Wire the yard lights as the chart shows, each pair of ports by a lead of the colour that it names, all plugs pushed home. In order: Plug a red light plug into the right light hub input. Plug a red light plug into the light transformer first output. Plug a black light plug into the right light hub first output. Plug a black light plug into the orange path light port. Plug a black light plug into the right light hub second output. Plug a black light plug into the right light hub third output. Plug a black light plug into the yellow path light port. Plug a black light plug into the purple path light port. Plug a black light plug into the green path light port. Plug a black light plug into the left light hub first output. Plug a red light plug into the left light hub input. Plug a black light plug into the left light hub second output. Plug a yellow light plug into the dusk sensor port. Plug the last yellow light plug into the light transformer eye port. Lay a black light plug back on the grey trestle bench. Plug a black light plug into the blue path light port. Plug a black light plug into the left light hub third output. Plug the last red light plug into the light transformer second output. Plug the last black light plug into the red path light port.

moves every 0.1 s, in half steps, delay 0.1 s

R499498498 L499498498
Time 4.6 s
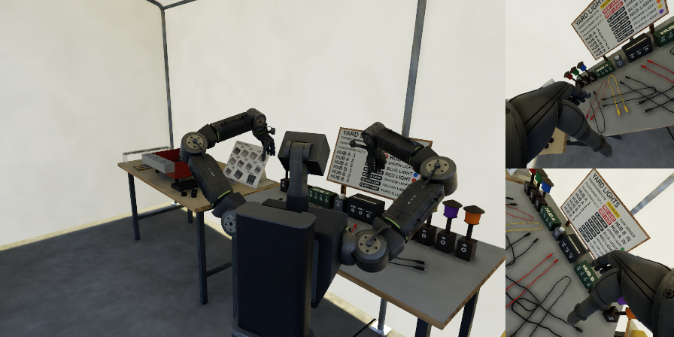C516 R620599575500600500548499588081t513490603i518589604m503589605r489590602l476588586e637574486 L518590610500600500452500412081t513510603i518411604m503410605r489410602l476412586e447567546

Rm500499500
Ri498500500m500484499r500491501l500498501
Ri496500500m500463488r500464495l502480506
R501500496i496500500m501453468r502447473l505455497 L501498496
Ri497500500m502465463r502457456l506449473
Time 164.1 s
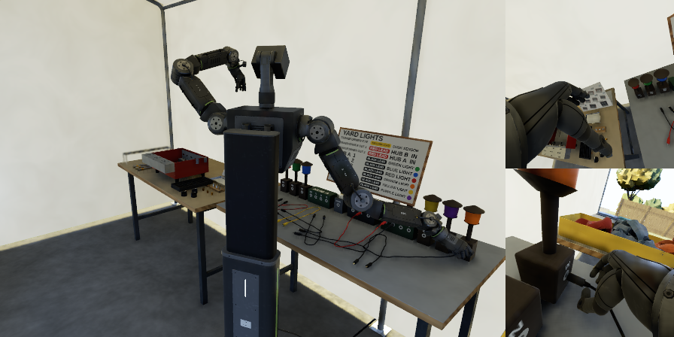C516 R709678550545588517559485421012t514522590i514557591m505537562r492534555l483532550e603620560 L485525714500600500462500408081t513510603i518411604m503410605r489410602l476412586e421502644

Rt500503500i500495500
Ri501495500
Rt500502500i500495500
Rt500502500i500495500
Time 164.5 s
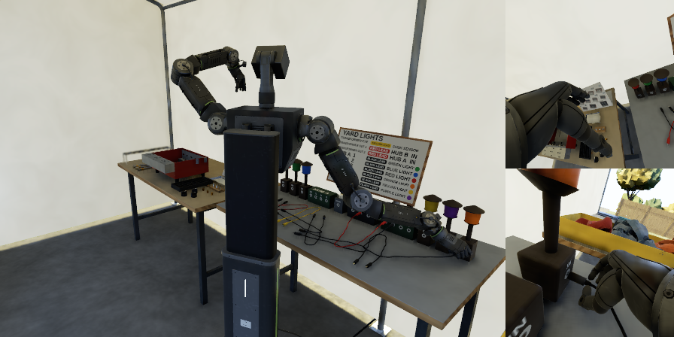C516 R709678551545588517559485421005t514526590i515551592m505537562r492534555l483532550e603620560 L485525714500600500462500408081t513510603i518411604m503410605r489410602l476412586e421502644

Rt500501500i500495500
Rt500498500i500495500
Ri501495500
Rt501503499i501498499
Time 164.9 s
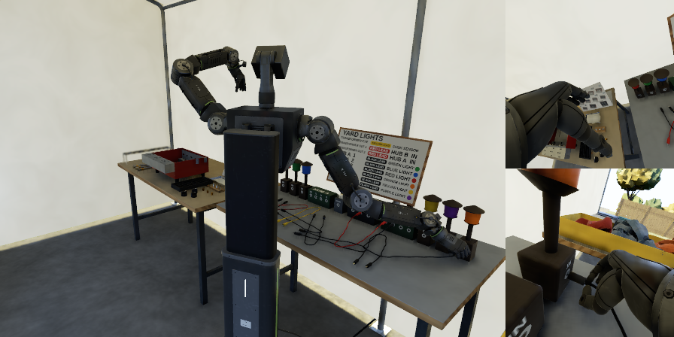C516 R709678551545588517559485421002t514526590i516545592m506537562r492534555l483532550e603620560 L485525714500600500462500408081t513510603i518411604m503410605r489410602l476412586e421502644

Rt501508498i501496497m500500498r500500498l500501499
R497496499t501510496i501494495m500500497l500500498
Rt501508497i501495497r500500497
Rm500500497l500500498
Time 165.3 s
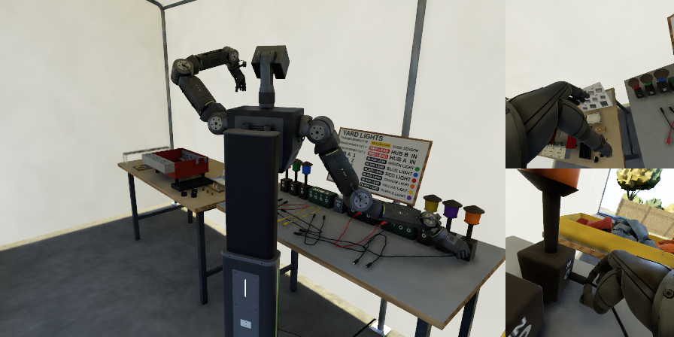C516 R708678551545588517559485421000t515529590i516543591m506537560r492534553l482533548e603620560 L485525714500600500462500408081t513510603i518411604m503410605r489410602l476412586e421502644

Rr500500498l501500498
Rt501507497i500494497m500500497r500500498
Rr500500498l500500498
R500498500t501508497i501493496m500500497r500500498l500500498
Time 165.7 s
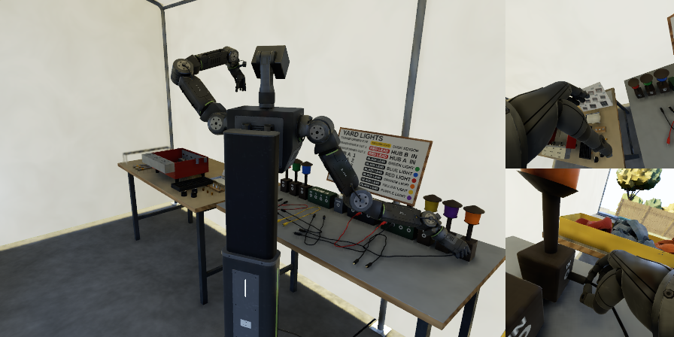C516 R708677551545588517559485421000t515529590i516543591m506537557r492533551l483533546e603620560 L485525714500600500462500408081t513510603i518411604m503410605r489410602l476412586e421502644

R503498501r500500498
R505498503m500500498r500501498l500501499
R507498502t501508497m500501498l500501499
R508498504t502509496i502492495
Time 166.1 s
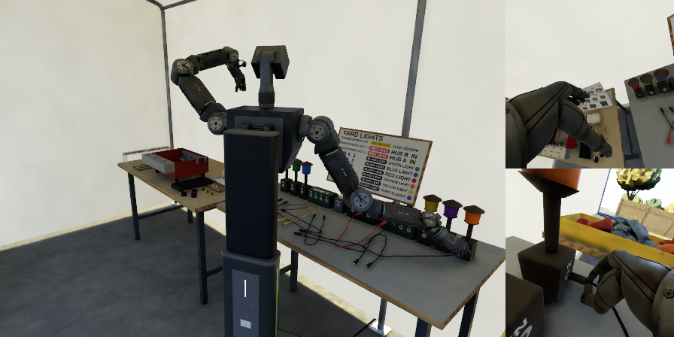C516 R709677551545588517559485421000t514530590i516543591m506537554r492534549l482533544e603620560 L484525714500600500462500408081t513510603i518411604m503410605r489410602l476412586e421502644

R508500506r499501499l500501499
R509500508
R509498508t502508496i501493496
R509496510
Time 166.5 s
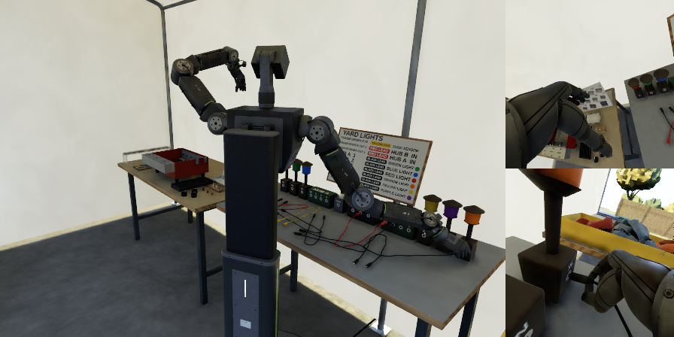C516 R710678551545588517559485421000t514532589i516541590m506538553r491535548l482534543e605619561 L484525714500600500462500408081t513510603i518411604m503410605r489410602l476412586e422502644

R511496513
R513496515
R516496516
R516496516
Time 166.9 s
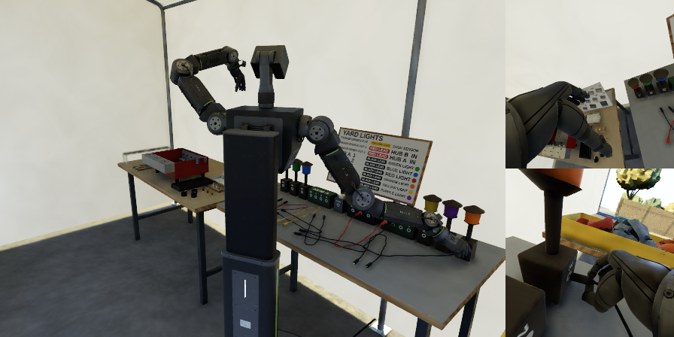C516 R710678551545588517559485421000t512534589i517541590m506538552r491535548l482534543e606619562 L484525713500600501462501408081t513510603i518411604m503410605r489410602l476412586e422502644

R512494517t504508497i501492496r500501499l500501499
R509492514
R511492513i501492495
R512494513t504509495i502491493
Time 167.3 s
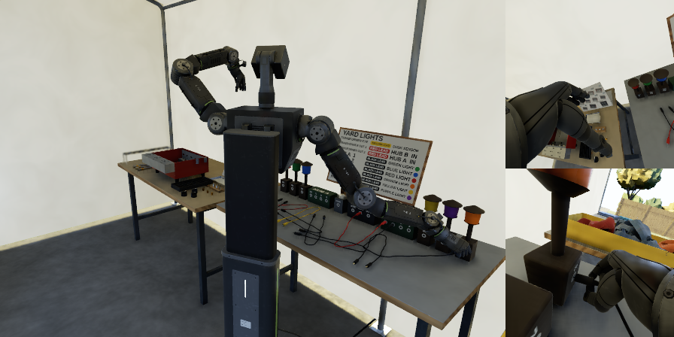C516 R711678552545588517559485421000t511534590i516540591m505538551r491536547l482535542e607618562 L484525713500600500462500408081t513510603i518411604m503410605r489410602l476412586e422502644

hold
R501500502
hold
Rt505509495
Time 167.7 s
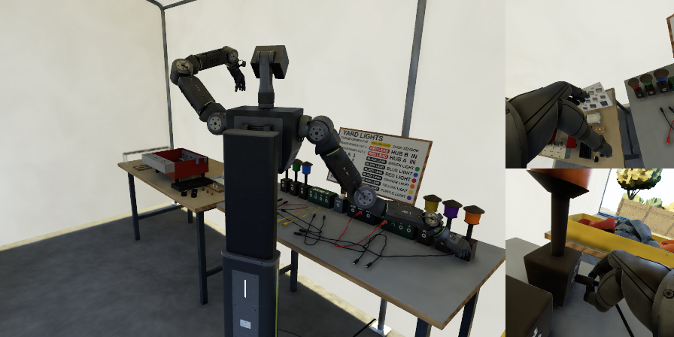C516 R711678552545587518559485421000t511534590i517540591m505538551r491536547l482535542e607618562 L484525713500600500462500408081t513510603i518411604m503410605r489410602l476412586e422502644

R502498506
hold
hold
R498498501
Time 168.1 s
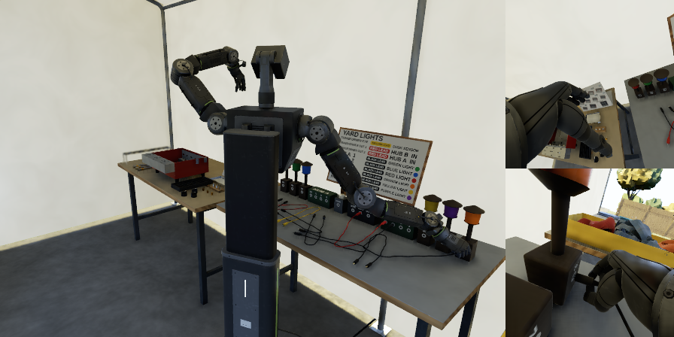C516 R711678552545588517559485421000t511534590i517540591m505538551r491536547l482535542e607618562 L484525714500600500462500408081t513510603i518411604m503410605r489410602l476412586e422502644

R496496499
R495496497t504504497i501497496m500498503r500500501l500500501
Rt503495500i499508500m500500505r500499503l501498503
Rt502488501i498516501m500499507r500498507l501497505
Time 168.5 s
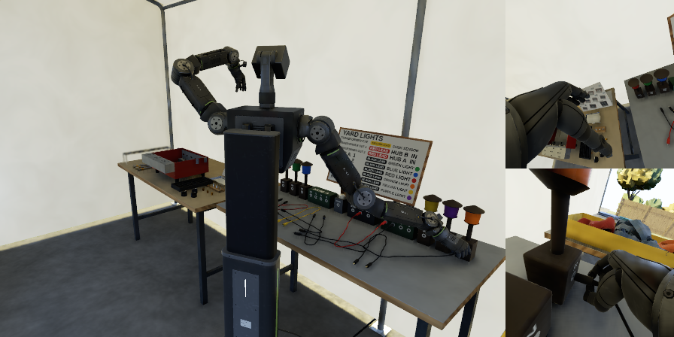C516 R711679552545588517559485421000t513533590i517542591m506537552r492535548l482535543e606619562 L485525714500600500462500408081t513510603i518411604m503410605r489410602l476412586e422502644

Rt502487501i497517501m500499507r500499505l501498506
Rt502490500i498510500m500500506
Rm500500507r500500502
Rt500500499m500500504l500500501
